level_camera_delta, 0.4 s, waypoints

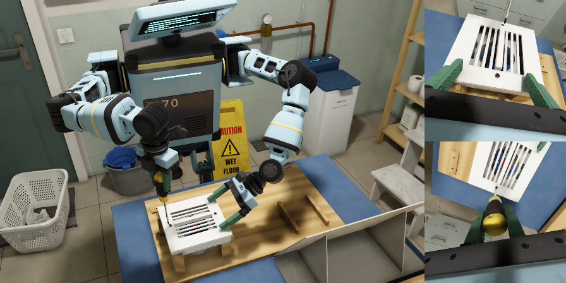R -164 695 772, 0 100 1, 80 0 -59, 32. L -14 857 815, -81 52 -26, -30 0 95, 109. Base. Camera 988, -2 59 81, 100 3 0

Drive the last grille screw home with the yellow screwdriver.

R500509499500483499468 L500507501501500499500 B500500500
